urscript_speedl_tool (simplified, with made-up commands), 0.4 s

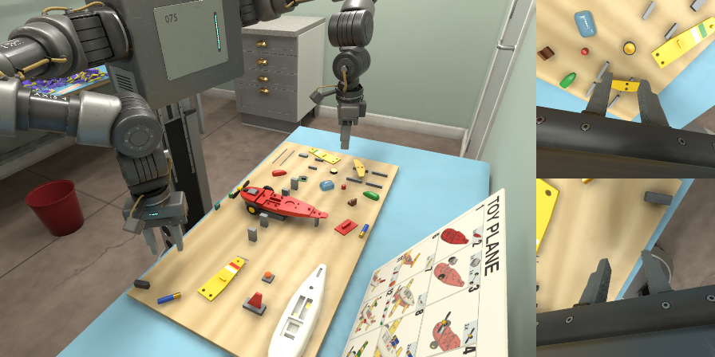R -234 504 501, 0 100 0, -99 0 -14, 41. L 190 446 820, 0 100 0, 13 0 99, 34. Camera 1364, -3 56 82, 100 4 0

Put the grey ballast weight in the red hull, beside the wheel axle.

right: speedl(in_tool([0.131, 0.106, 0.025, 0.00, -0.03, 0.64]), a=5)
right: rq_move(160)
left: speedl(in_tool([0.000, 0.000, 0.000, 0.00, 0.00, 0.00]), a=5)
left: rq_move(177)
